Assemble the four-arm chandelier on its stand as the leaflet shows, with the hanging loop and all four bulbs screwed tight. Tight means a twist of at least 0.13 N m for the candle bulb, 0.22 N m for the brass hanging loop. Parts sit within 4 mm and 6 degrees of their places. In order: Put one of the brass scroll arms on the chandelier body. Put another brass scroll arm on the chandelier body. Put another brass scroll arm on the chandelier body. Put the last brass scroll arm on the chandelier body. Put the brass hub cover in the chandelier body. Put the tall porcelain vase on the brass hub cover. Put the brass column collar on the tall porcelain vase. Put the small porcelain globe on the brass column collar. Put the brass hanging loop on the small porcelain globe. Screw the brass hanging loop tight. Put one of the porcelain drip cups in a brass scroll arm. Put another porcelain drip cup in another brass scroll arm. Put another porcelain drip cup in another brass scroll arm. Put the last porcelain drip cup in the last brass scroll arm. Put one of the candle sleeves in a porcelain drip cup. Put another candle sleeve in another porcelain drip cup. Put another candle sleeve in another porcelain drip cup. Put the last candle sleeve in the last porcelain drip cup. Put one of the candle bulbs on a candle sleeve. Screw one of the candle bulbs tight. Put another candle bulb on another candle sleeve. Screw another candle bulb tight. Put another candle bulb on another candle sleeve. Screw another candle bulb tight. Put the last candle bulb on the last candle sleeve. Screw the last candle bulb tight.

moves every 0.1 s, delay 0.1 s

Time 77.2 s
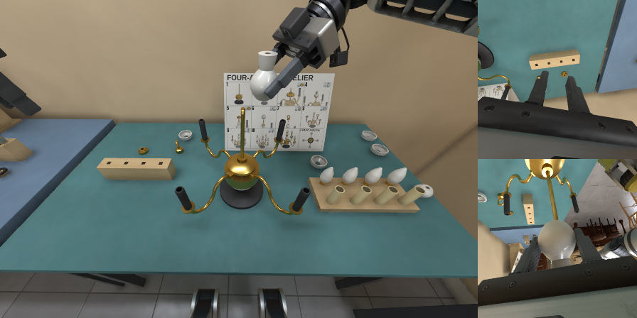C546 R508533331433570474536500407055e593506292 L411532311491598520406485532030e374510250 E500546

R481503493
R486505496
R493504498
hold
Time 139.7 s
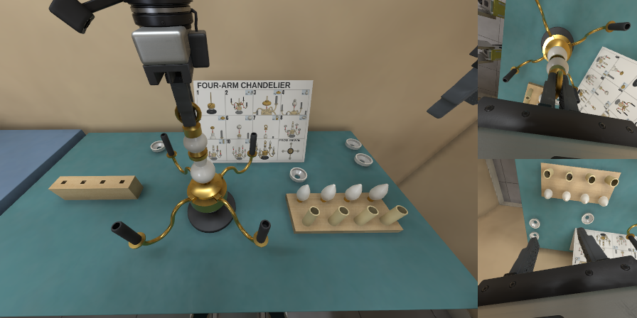C546 R587532312508598520407514467064e624507249 L478539310500600500496500600007e411493287 E500546

L501500500499556500500
L501500500500556500500e501511507
L501500500499556500500
L500500500499556500500
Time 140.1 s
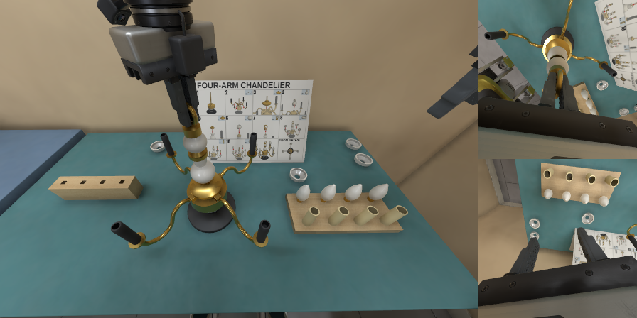C546 R587533312508598520407514467064e624507249 L478539310500600500573500569007e410499291 E500546

L500500500499556500500e501505503
L500500500499556500500e500500500
L500500500499556500500e500498499
L500500500499556500500e501499500
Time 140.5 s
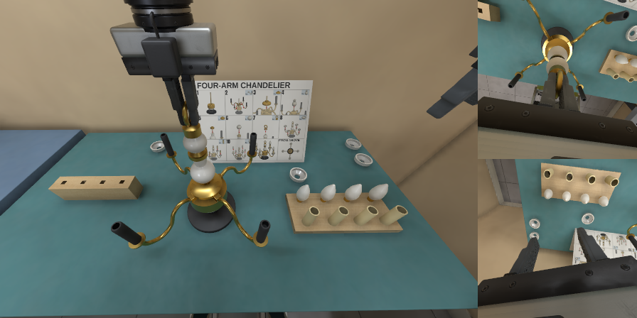C546 R587533312508598520407514467064e624507249 L478539311500600500600500490007e411501293 E500546

L500500500499556500500
L500500500499556500500e503510506
L500500500499552500500
L500500500499532500500
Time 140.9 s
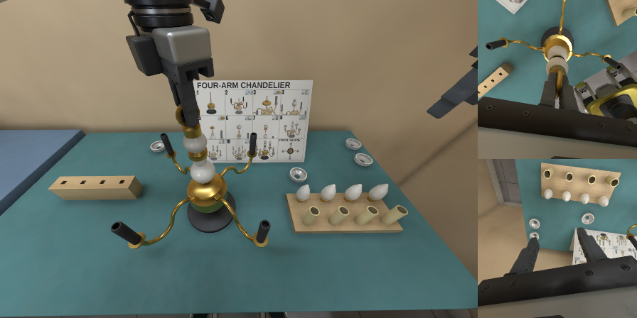C546 R587533312508598520407514467064e624507249 L478539310500600500559500419007e411503294 E500546

L500500500500511500500
hold
hold
L500500500500500500540
L500500500500500500540
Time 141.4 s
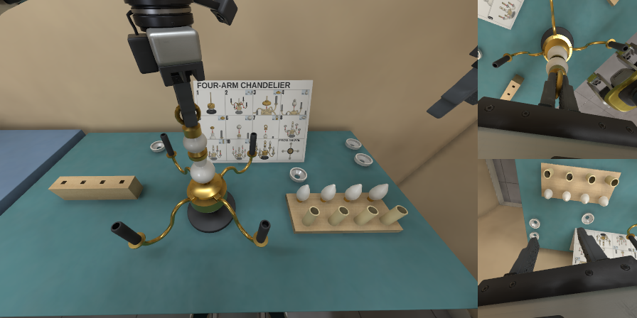C546 R587533312508598520407514467064e624507249 L478539310500600500542500409007e411505295 E500546

L500500500500500500540
L500500500500500500513
hold
hold
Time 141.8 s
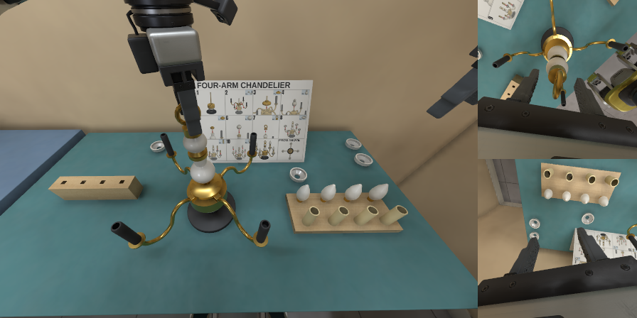C546 R587533312508598520407514467064e624507249 L478539310500600500542500409060e411505295 E500546

L500500500499487500500
L500500500500464500500e500491496
L500500500500449501500
L500500500500445500500e498487493
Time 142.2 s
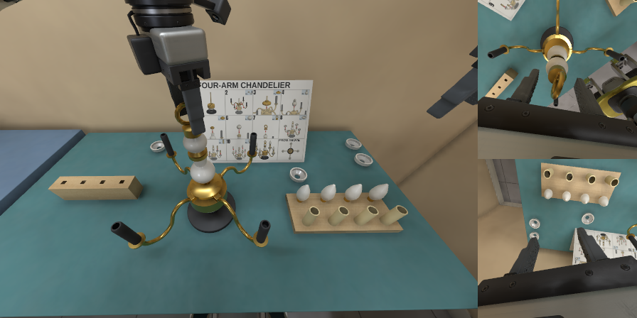C546 R587533312508598520407514467064e624507249 L478539310500600500564500423060e411504294 E500546

L500500500500444500500
L499500500500444500500
L500500500500444500500e499488493
L500500500500444500500
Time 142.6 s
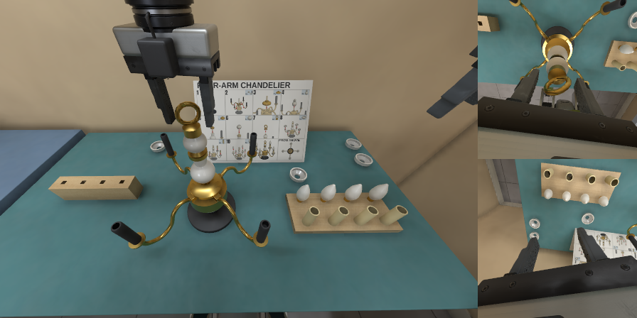C546 R587533312508598520407514467064e624507249 L478539310500600500600500497060e410499291 E500546

L500499500500445500500e501486492
L500500500500445500500
L500500500500444500500
L500500500500444501500e502485491
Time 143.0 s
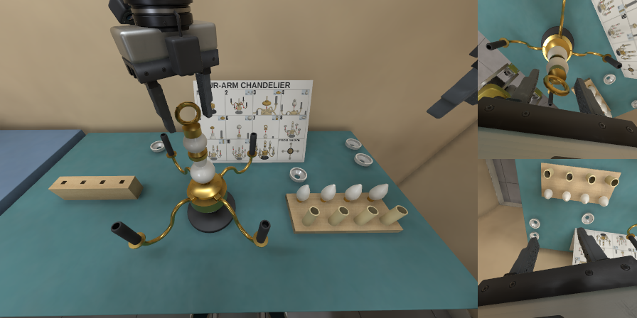C546 R587533312508598520407514467064e624507249 L478539310500600500568500573060e410493288 E500546

L500500500500444500500
L501499500500444500500
L500500500500444500500e504485489
L500500500500445500500
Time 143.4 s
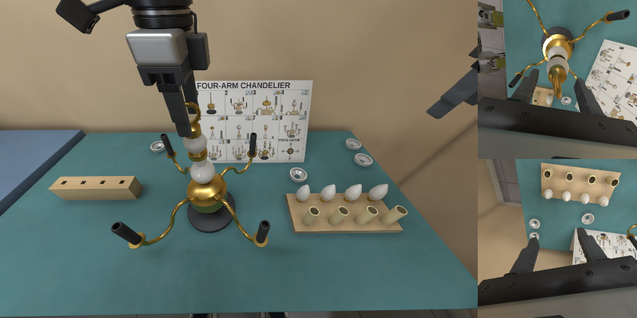C546 R587533312508598520407514467064e624507249 L478539310500600499489501599060e411487284 E500546

L500500500500445500500
L500500500500444501500e507484489
L500500500500444501500
L500499500500444500500
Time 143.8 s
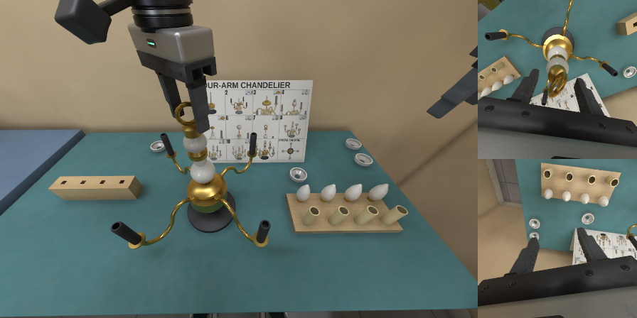C546 R587533312508598520407514467064e624507249 L478539310500600499418500557060e414480279 E500546

L500500500500444500500e509484486
L500500500500445501500
L500499500500445501500e508490491
L500500500500444500500e502497497
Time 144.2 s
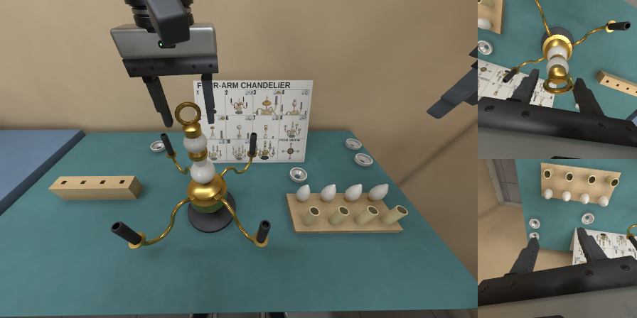C546 R587533312508598520407514467064e624507249 L478539310500600500403500476060e418473273 E500546

L500500500501444500500e501498498
L500500500500444501500e501499499
L500500500500444501500e500500500
L500500500500444500500
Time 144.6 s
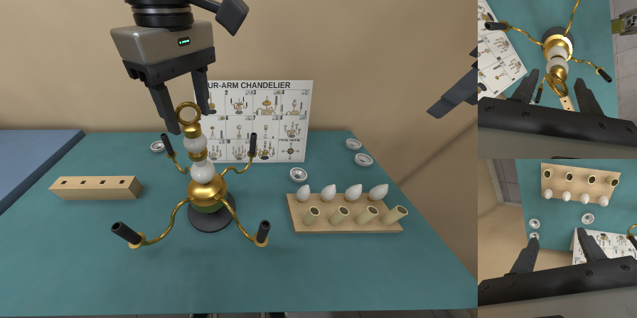C546 R587533312508598520407514467064e624507249 L478539310500600500455500411060e419472272 E500546

L500500500500457500460
L500500500500480500460
L500500500500495500460
L499500500500500500480
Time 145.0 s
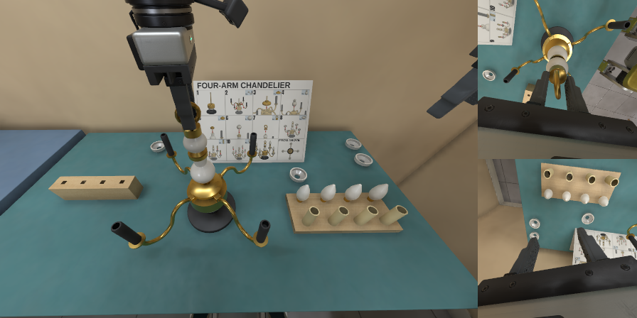C546 R587533312508598520407514467064e624507249 L478539311499600500514500401020e421470270 E500546

hold
hold
hold
hold
L500500500500524500500
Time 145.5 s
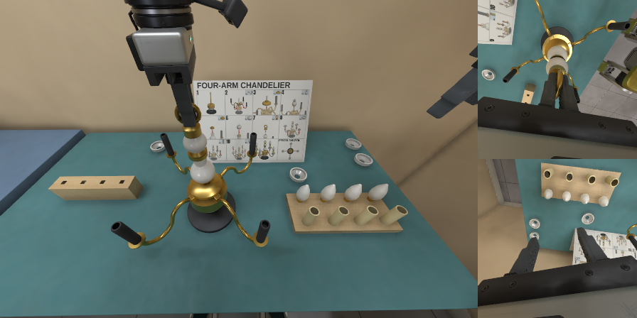C546 R587533312508598520407514467064e624507249 L478539310499600500514500401007e421470270 E500546

L500500500500548500500
L500500501500555500500
L500500501499555500500
L500500501499556500500
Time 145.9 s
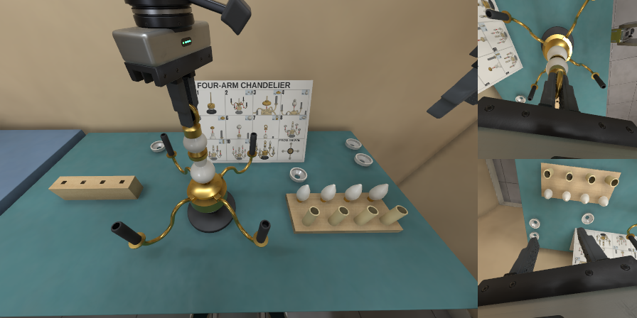C546 R587533312508598520407514467064e624507249 L478539310499600500449500414007e417475274 E500546

L500500501499556499500
L500500501499556499500e493514511
L500500501499556500500
L500500501499556500500
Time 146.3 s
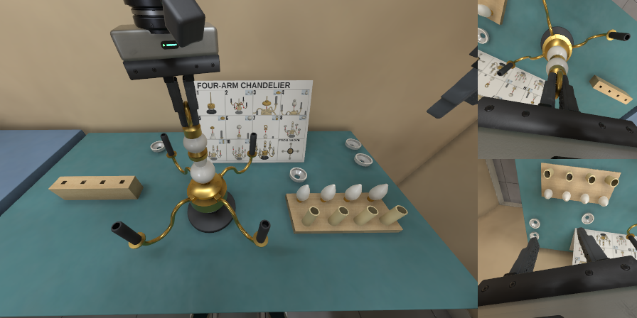C546 R587533312508598520407514467064e624507249 L478539310499600500402500482007e413482280 E500546

L500500501499556500500
L500500501499556500500e497514509
L500500501499555500500
L501500501499555500500
